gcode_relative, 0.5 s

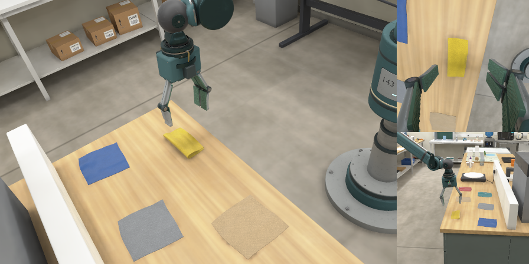R 951 -199 1015, 10 1 -100, -99 -11 -10, 120. Camera 1316 589 1700, -33 -66 -67, -81 56 -15

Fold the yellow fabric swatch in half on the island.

G91 G1 X-0.9 Y0.7 Z9.0
